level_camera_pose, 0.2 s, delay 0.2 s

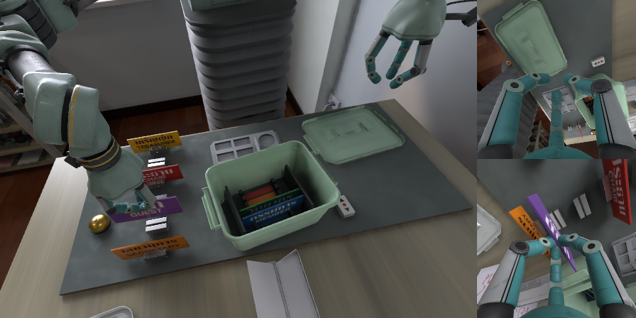R -233 421 242, 0 100 0, 76 0 65, 2, tips 0 -9 145, 10 5 146, -7 2 144. L 294 293 452, 0 100 0, 35 0 -94, 23, tips 0 20 146, 17 -10 146, -17 -10 146. Base. Camera 554, -5 76 64, 100 7 0
R442605311500600500576500565002t500500500i500500500m500500500 L574573363500600500535500406023t500500500i500500500m500500500 B500500500

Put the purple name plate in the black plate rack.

R451583311500600500575500566000t500502499i494497497m503500498 Lt500500499
